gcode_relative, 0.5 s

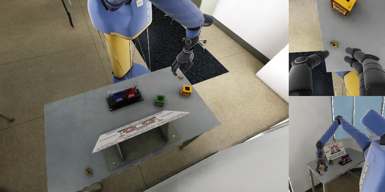R 628 -260 62, 0 0 -100, -69 -72 1, 46, tips 0 -35 176, 15 33 178, -15 33 178. Base. Camera 728 -990 783, -25 48 -84, 86 50 3

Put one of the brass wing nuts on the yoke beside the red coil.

G91 G1 X-0.5 Y0.2 Z-3.3 A0.0 B0.0 C0.0 S46.1
